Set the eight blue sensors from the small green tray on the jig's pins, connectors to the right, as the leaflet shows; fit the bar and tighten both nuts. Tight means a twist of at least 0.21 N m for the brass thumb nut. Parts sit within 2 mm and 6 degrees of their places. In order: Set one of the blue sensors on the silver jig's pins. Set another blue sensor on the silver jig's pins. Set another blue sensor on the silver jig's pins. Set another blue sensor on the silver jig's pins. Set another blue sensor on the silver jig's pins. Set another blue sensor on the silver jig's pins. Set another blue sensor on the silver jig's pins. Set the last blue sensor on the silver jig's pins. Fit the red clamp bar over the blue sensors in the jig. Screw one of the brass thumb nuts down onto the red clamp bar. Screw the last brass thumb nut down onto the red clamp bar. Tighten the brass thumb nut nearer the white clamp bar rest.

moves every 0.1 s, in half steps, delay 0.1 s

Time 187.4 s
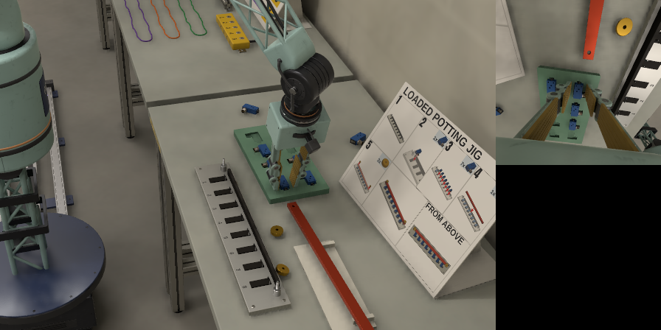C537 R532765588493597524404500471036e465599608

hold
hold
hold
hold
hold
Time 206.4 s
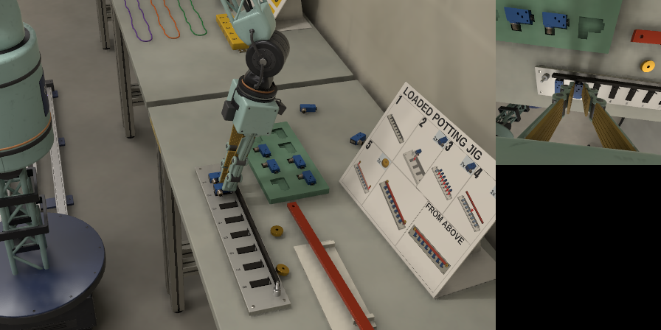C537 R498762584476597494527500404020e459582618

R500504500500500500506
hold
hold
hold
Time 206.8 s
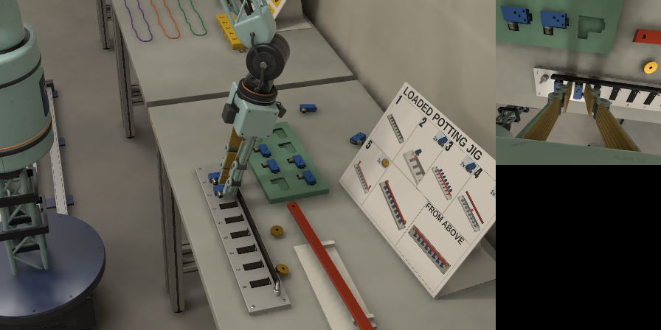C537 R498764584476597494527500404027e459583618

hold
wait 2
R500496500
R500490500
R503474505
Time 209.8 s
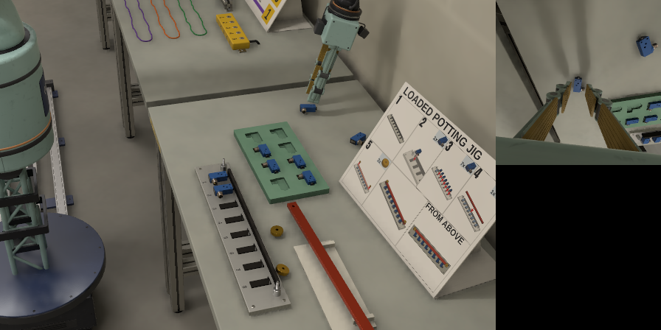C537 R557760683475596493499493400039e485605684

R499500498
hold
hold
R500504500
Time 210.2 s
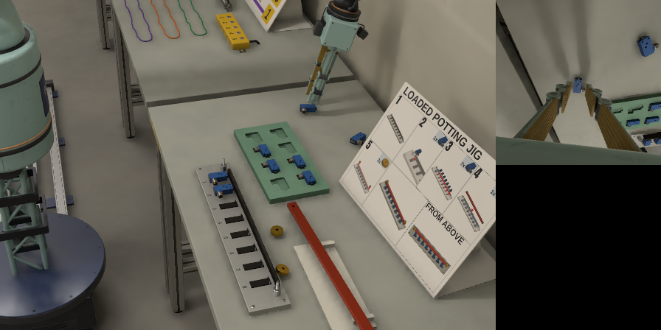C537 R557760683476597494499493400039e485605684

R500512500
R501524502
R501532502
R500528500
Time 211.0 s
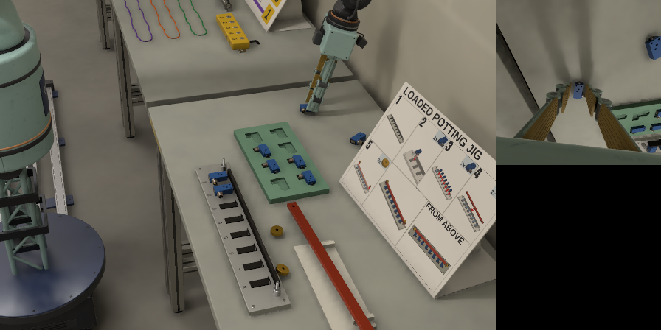C537 R557767683475597494499493400039e487610684

R500500500500500500470
hold
hold
hold
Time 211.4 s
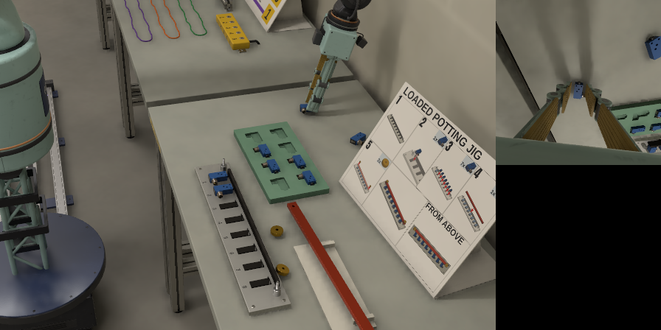C537 R557767683475597494499493400032e487610684

hold
hold
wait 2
R500496500
R499490498
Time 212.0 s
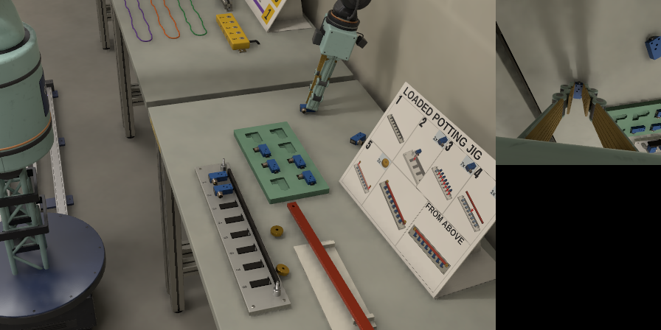C537 R557767683475597494499493400020e487610684

R498470497
R497452492
R489440476501498502500
R478440457
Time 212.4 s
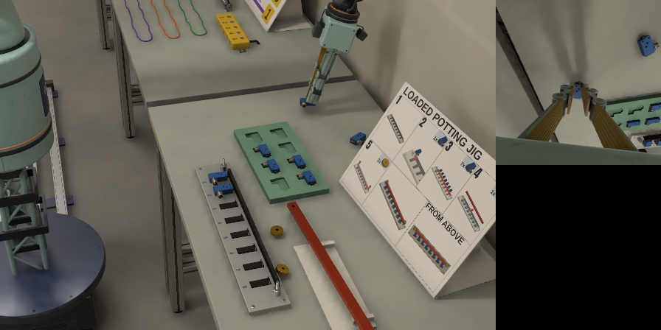C537 R556759682476597493499493400020e485605684

R464458428503496501500
R454476406503494501500
R446492391502492503500
R444496388501492504500
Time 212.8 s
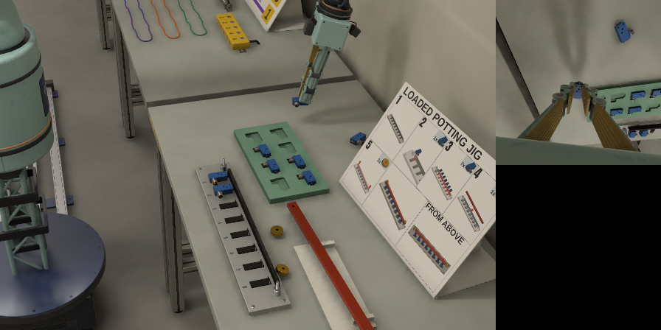C537 R548752665477597495503495400020e479593674

R444498388499492503500
R443500387499492503500
R445500385499490503500
R444500384499490503500
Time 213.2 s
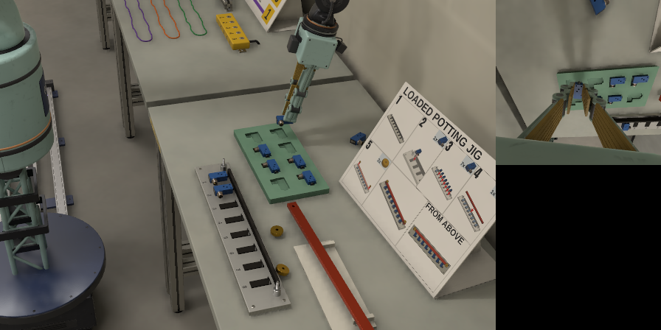C537 R536751641477597495509497400020e474587659

R442500385498492501500
R442500385498492501500
R443498387499492503500
R445500385499492503500
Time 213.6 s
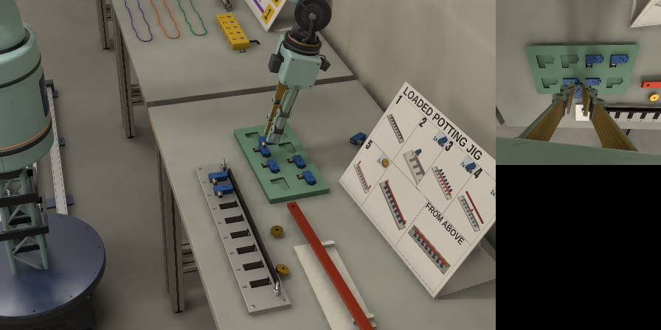C537 R522751614477597495516499401020e466581640

R444502384498490501500
R444500384498490501500
R444500388498492501500
R446502391497492502500
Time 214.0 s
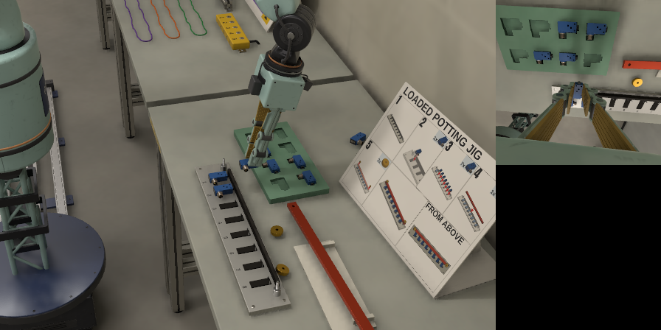C537 R512752592477597495522500402020e461580628

R452508404497492502500
R462518422497494502500
R477530448497496502500
R489536473
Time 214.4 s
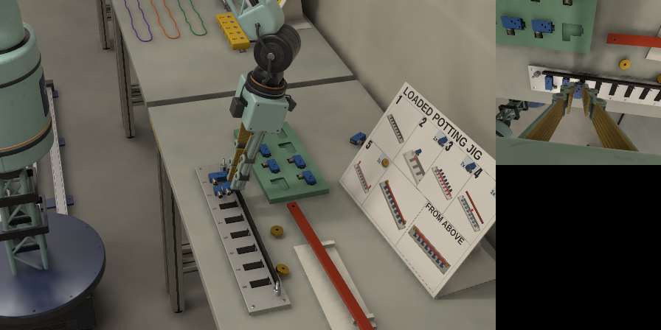C537 R502754573477597495526501404020e455581615

R498530489
R501516497
hold
hold
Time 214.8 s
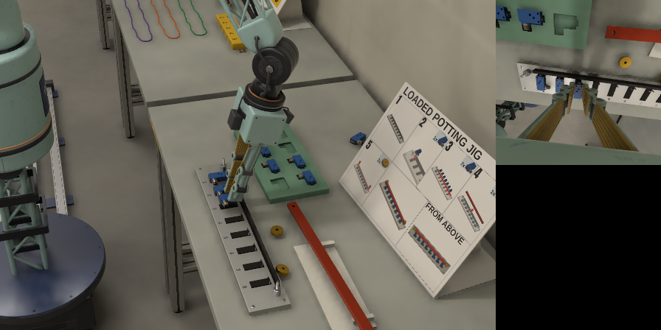C537 R501759571476597493527500404020e457585612

hold
R501506502
R501510502502502499500
R500516500
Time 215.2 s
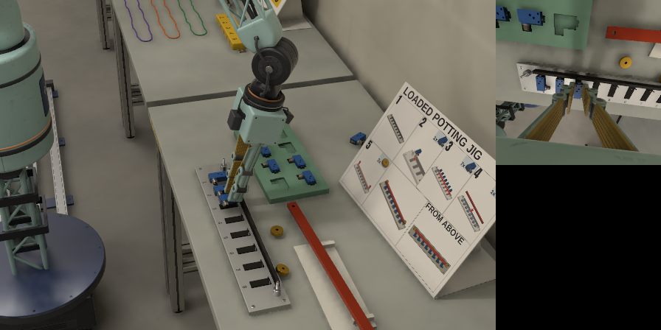C537 R501760571476597493527500404020e457585612

R500516500500502500500
R502516499
R500512500500500500514
R500506500500500500506
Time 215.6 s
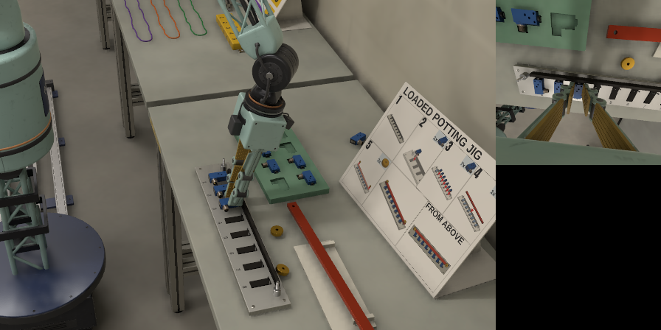C537 R501763571476597494525500403020e459587611

hold
hold
hold
hold
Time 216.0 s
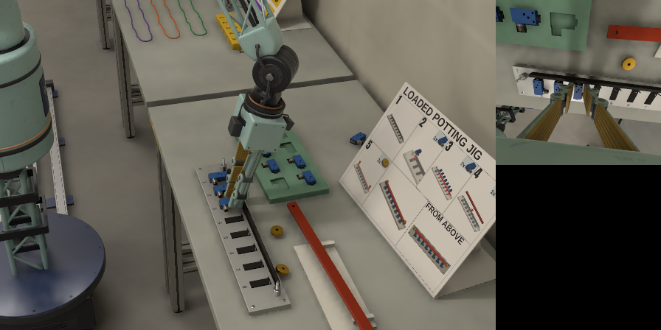C537 R501764571476597494525500403027e459588611

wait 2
R500496500
R500488500
R501472504499504498500
R505460511501508497500
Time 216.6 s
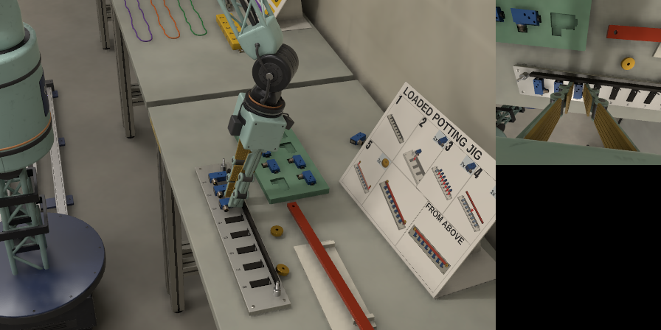C537 R501763571476597494525500403027e458587611

R511460527501522497500
R519470543499538496512
R525484563498556494500
R530494576501566494500
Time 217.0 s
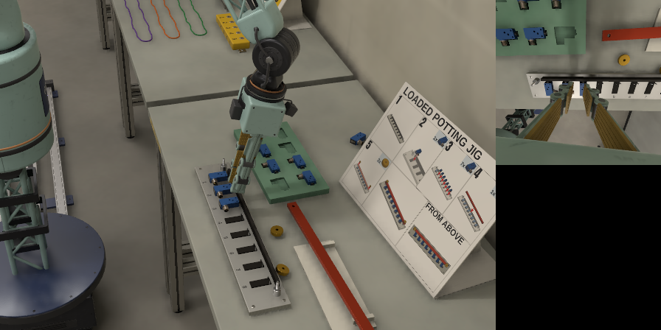C537 R504755577478598497509499400027e456581614

R534500583504572495500
R534500583504574495500
R533500584505574497500
R534500586508574497500
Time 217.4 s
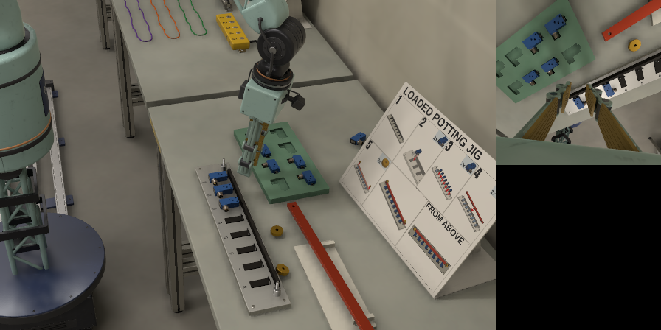C537 R511754596484598507453498412039e458579622

R534500583509574499500
R532498580510570501500
R530502574509564503500
R525506563509554503500
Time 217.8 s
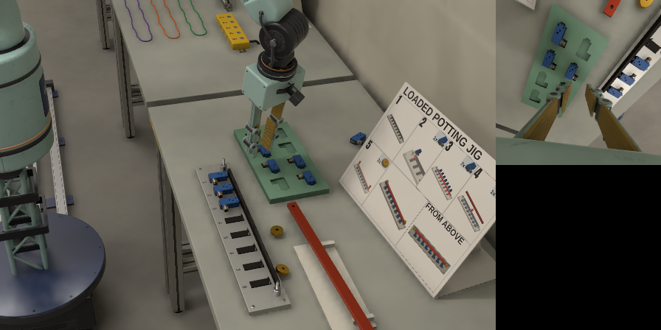C537 R517754611489598516418500443039e459579626

R517512544508538502500
R510516525507522500500
R504518509506510498500
R501512502
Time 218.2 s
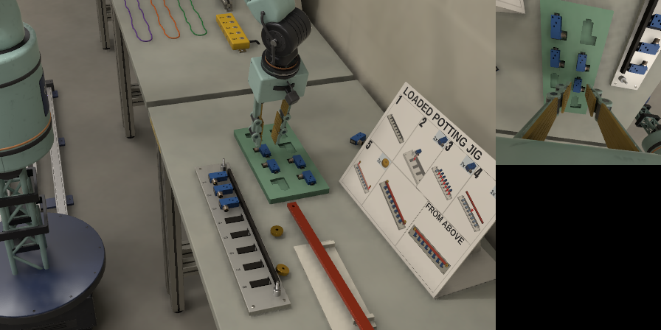C537 R521756621492597522405499470039e461580629

R500506500
hold
R500500500500500500500
hold
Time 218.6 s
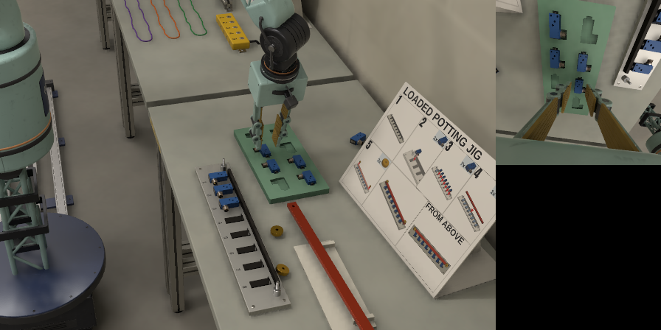C537 R522758621493597524404500471039e462581627

hold
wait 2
R498506501
R498512501
R498524501
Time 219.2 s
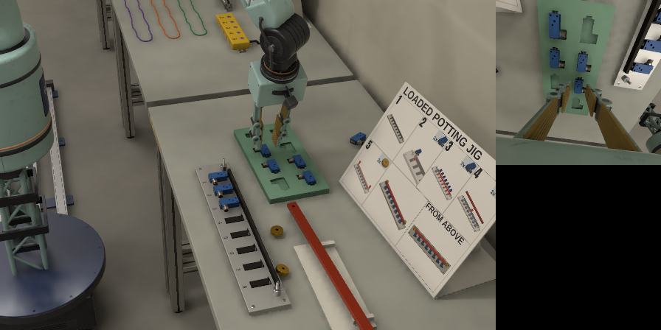C537 R521759622493597524404500471039e462582627

R500532500
R500528500
R500516500
R500506500
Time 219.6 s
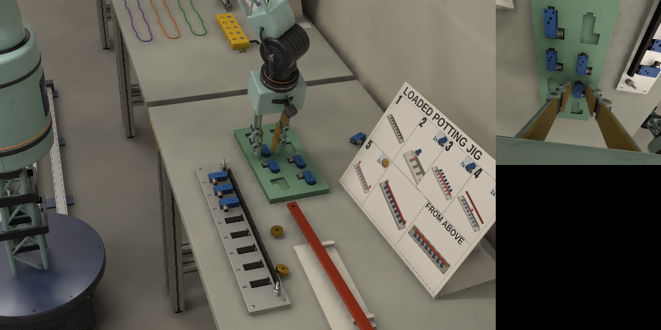C537 R521764622493597524404500471039e464585626

hold
hold
R500500500500500500470
R500500500
hold
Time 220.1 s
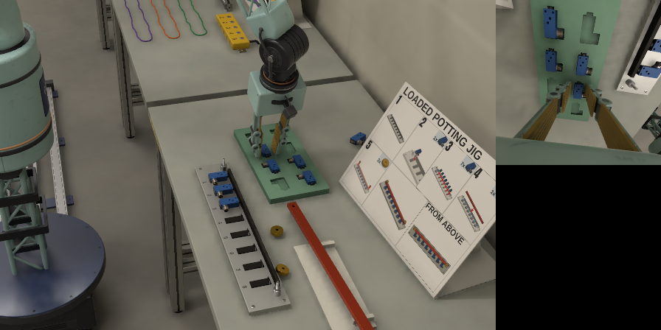C537 R521765622493597524404500471039e465586626

hold
hold
hold
hold
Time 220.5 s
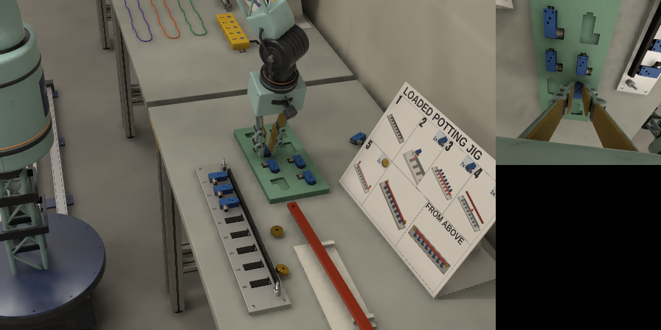C537 R521765622493597524404500471020e465586626

hold
R500496500
R500490500
R499472498500498500500
R498454494500494500500
R494444477499484498500
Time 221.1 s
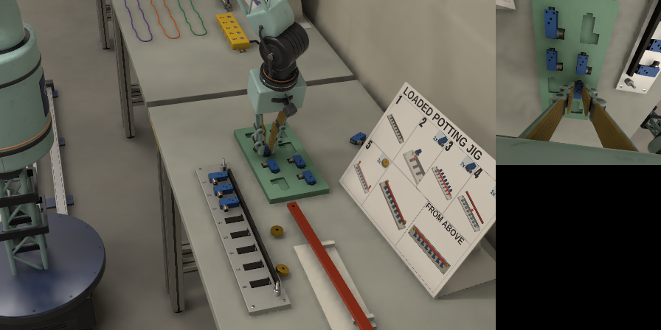C537 R521762622493597524404500471020e464584627

R489450459496472498500
R485468438496458498500
R480486420493444497500
R476500410493438497500
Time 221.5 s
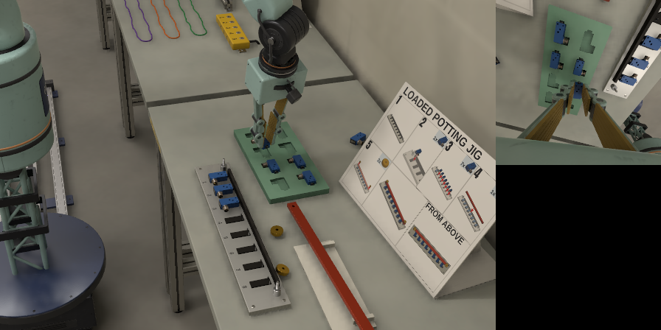C537 R519752613492598520412502452020e458578625

R475502406494434499500
R474502404493434500500
R476502403491434501500
R474500404492434503500
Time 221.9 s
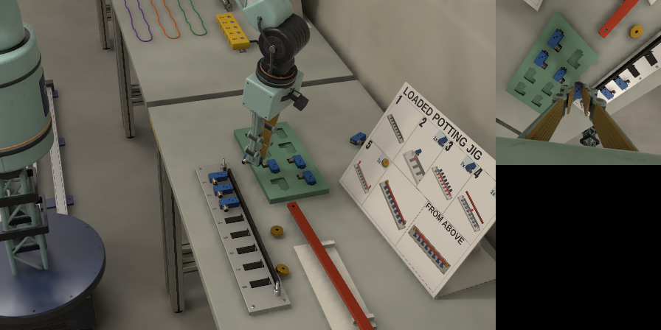C537 R514752594486598513444503417020e456580618

R475502406493432504500
R475502406494432506500
R475504409496436508500
R480510420496444508500
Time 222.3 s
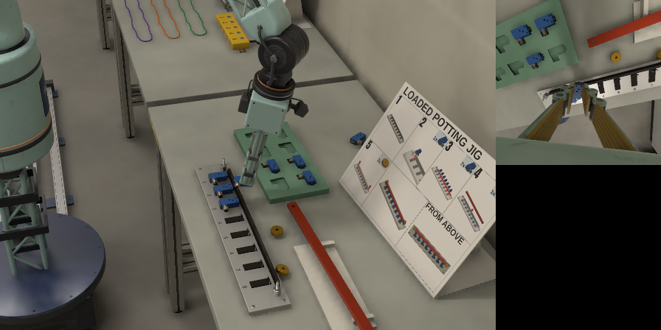C537 R509752574481598503490501400020e455582611

R483520435496454508500
R490532456496470505500
R494538477497482502500
R499532491
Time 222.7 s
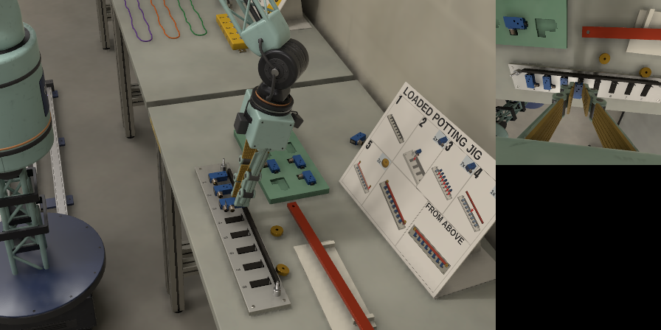C537 R505755560477597496523502403020e455587605

R499516498
hold
R500502500
hold
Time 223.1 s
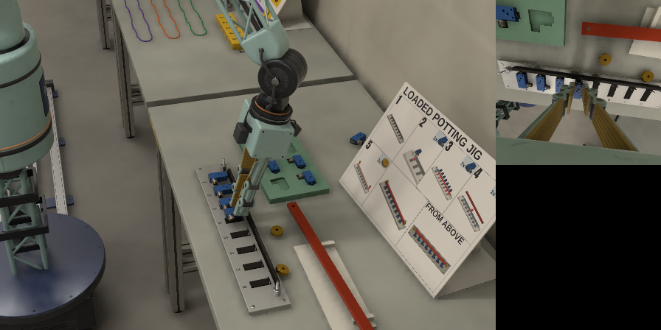C537 R505760559477597494527500404020e457590605

hold
R501504502
R501510502
R501516502
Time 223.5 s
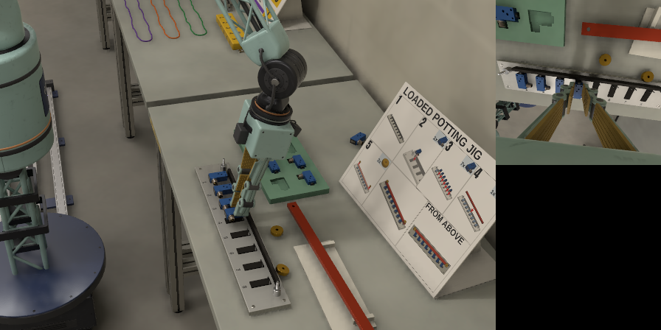C537 R505760559477597494527500404020e457590605

R498518501
R500514500
R500510500500500500515
R500504500500500500506
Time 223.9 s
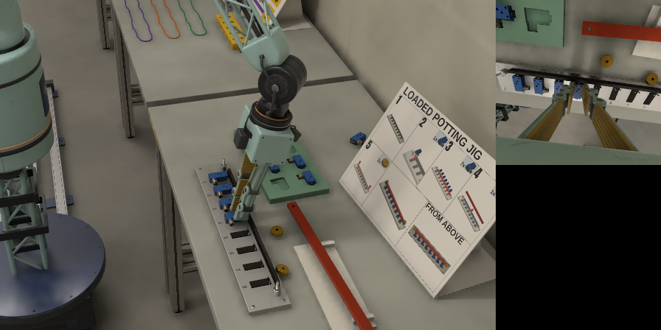C537 R505763559476597494527500404020e458592604

hold
hold
hold
hold
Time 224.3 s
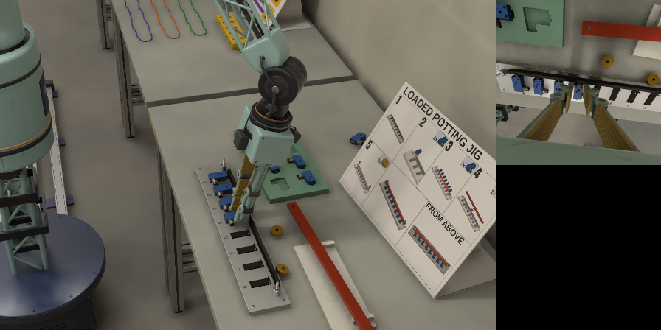C537 R505764559476597494527500404027e459593604

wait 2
R500496500
R501490502
R502476503500502500500
R506464508499506498500
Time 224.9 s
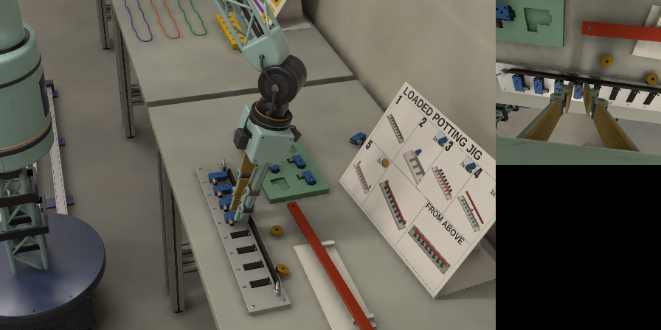C537 R505763559476597494527500404027e458592604

R516460520499518498500
R528468534499532496512
R542482551499546496500
R546492565501556494500
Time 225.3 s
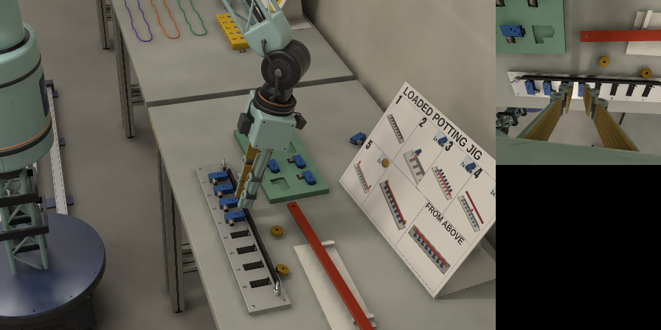C537 R508755563478597496514499401029e457587608

R555500571501562494500
R556500573501564494500
R557500575504564495500
R557502575505564497500
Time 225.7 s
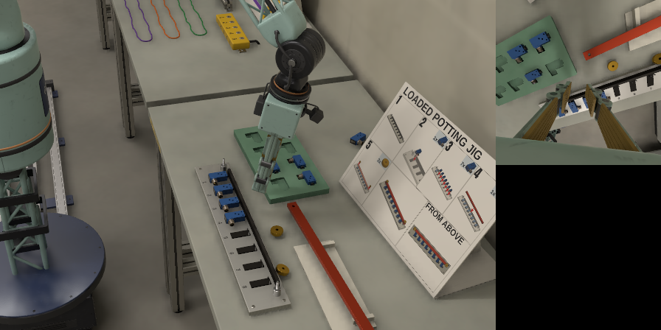C537 R519754578481598504470498405039e460588613

R556502573505566497500
R557502575506566498500
R557500575509564499500
R555502571510562501500
